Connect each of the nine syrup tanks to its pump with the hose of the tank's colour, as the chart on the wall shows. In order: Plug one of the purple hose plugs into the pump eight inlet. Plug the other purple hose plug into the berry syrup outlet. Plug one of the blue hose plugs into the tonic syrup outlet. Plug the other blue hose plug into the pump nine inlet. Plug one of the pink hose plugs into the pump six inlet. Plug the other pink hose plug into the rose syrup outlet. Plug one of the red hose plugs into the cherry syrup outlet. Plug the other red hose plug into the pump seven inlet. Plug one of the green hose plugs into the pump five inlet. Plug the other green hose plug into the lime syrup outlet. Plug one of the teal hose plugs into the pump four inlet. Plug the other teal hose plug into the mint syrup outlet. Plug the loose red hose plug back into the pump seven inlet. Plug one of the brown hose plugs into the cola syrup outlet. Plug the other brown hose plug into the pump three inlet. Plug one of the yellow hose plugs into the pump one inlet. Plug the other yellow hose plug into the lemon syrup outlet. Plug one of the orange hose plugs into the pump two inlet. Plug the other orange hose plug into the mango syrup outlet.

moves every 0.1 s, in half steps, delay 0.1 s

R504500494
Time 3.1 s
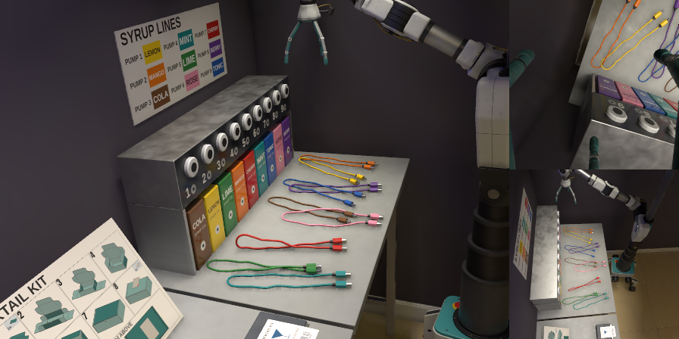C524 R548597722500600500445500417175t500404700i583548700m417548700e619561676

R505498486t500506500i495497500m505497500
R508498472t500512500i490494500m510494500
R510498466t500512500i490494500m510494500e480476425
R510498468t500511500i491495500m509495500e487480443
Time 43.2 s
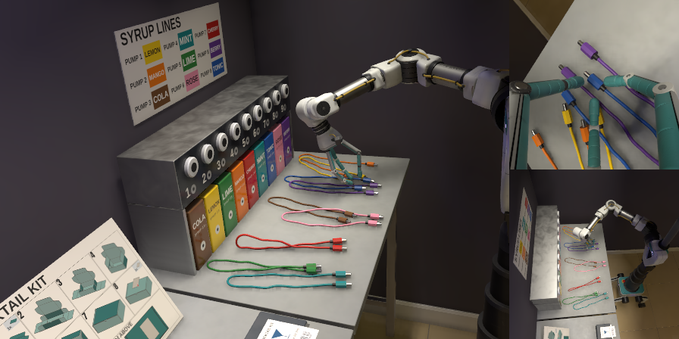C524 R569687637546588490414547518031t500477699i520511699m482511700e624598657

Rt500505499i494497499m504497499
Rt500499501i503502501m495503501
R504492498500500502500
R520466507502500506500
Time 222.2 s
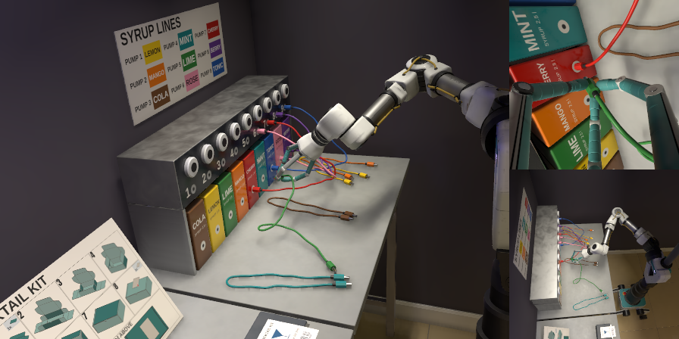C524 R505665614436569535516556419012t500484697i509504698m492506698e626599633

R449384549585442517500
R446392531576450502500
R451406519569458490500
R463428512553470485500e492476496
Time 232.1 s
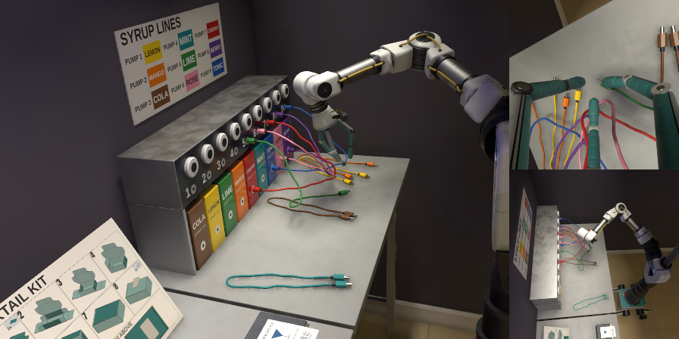C524 R560663625536593509410537477029t500479700i518510699m482510699e624580628

R520506497500498500500
R540520498500496500500
R556546503500494500500
R560570507500494500500
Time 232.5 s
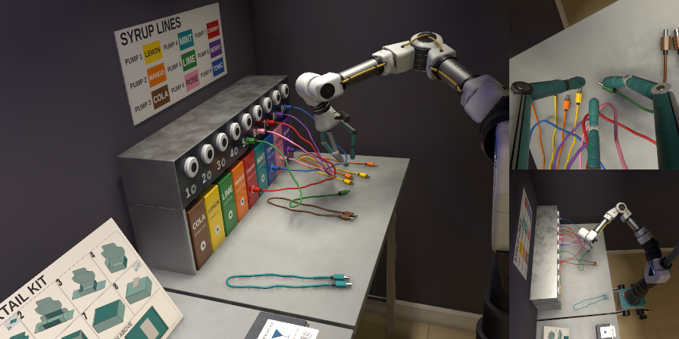C524 R563664625536593509410537476029t500479700i518510699m482510699e626581628

R554592509500494500500e541546522
R544602510500494500500e529544518
R532598508500494500500
R520582505500494500500
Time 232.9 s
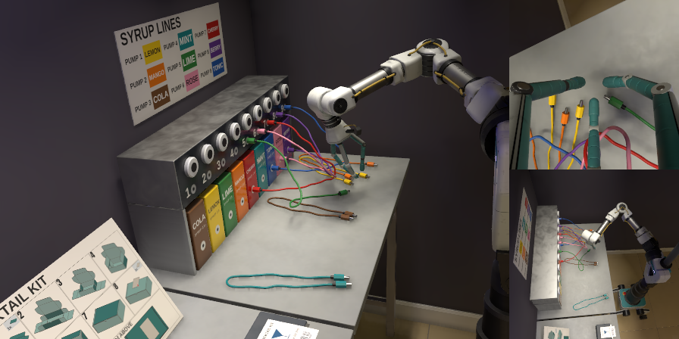C524 R570678627536593510411537473029t500479700i518510699m482510699e632587632

R512556503
hold
hold
hold
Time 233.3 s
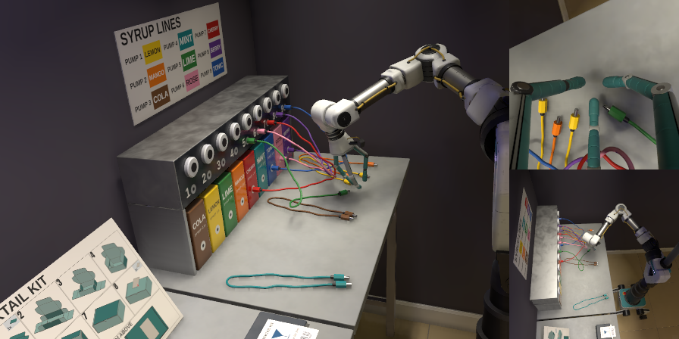C524 R572687628536593511412538471029t500479700i518510699m482510699e633591633

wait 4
R500496496
hold
hold
R482498499500496500500
R462500500500494500500
R438502501502492500500
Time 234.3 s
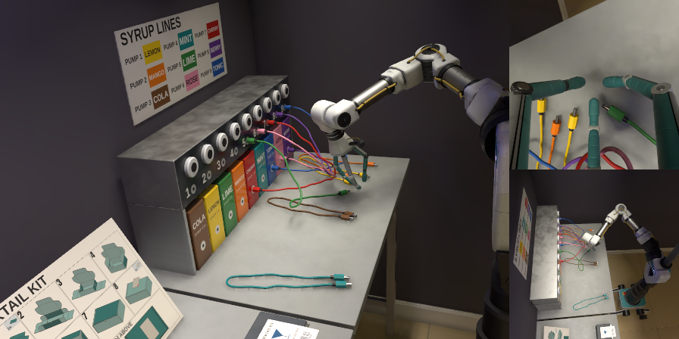C524 R571687628536593511412537470029t500479700i518510699m482510699e633591633

R424504500502490500500
R424504500502490502500e427500480
R432504500502490502500e433502480
R454512500e455502486
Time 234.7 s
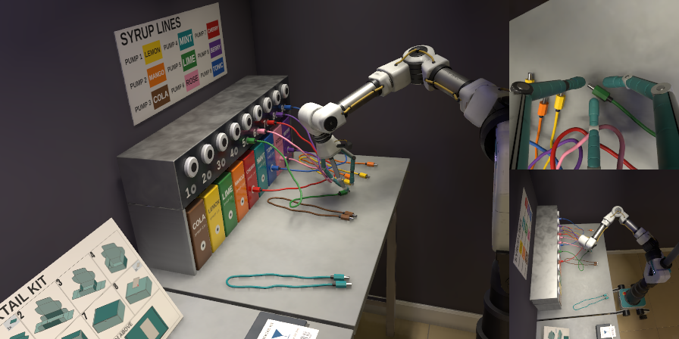C524 R560688629535593514414538466029t500479700i518510699m482510699e623591630

R474520499
R490526497
R498526498
R500526498
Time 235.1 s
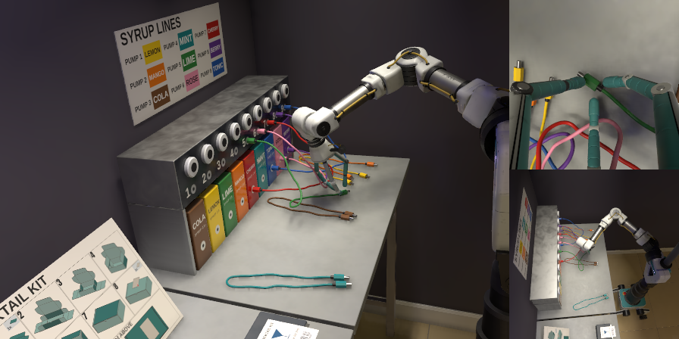C524 R556692629535593515414538465029t500479700i518510699m482510699e617591628

R502524498
R506518500
R512510501
R516508503
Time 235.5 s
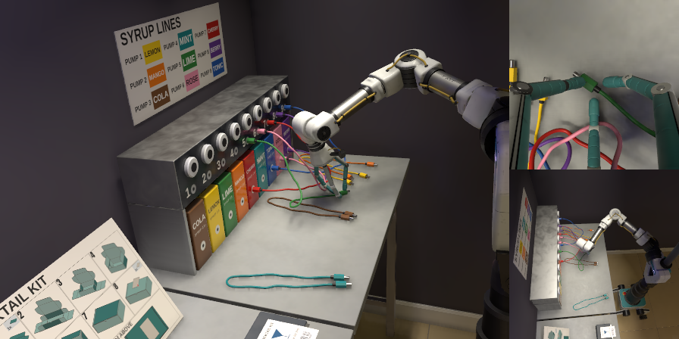C524 R555694629534593515414537465029t500479699i518510699m482510699e616593628

R518508503500500498500t500502500i498499500m502499500e516518509
R514510503503500490500t500504500i496497500m504498500e486520499
R508512500507500480500t500499500
R504512498507500480500i496498500m504498500
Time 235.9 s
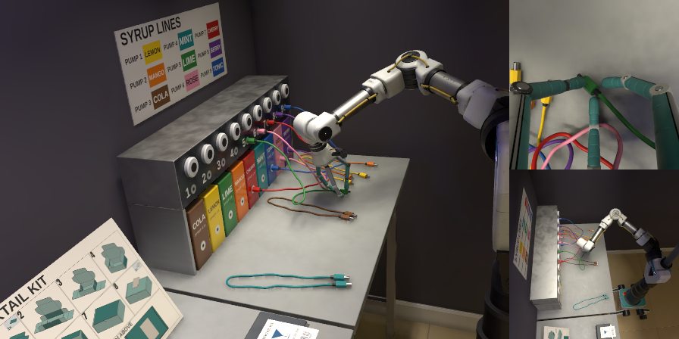C524 R557695630535592516415539465026t500480699i516509699m484509699e617594629

Ri496498500m504498500
Ri496498500
R506502498t500499500i496498500m504499500
R506496498i501501500m504499500
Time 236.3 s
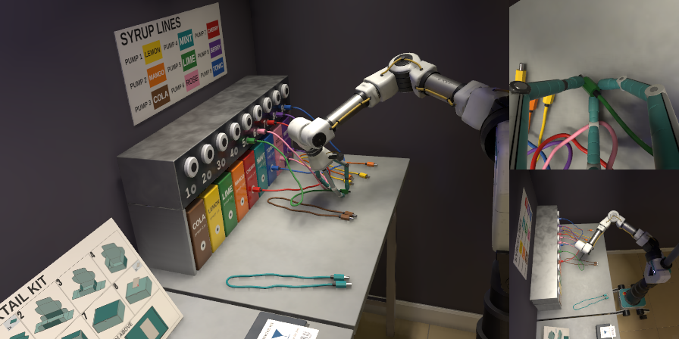C524 R558696630543588519418547466020t500477699i511506699m488506699e611595627

R506486498i499500500m501500500
R508474496t500507499i492496497m508496497
R510460493t500513496i483491493m515492493
R521448487t500517495i479488491m520489491
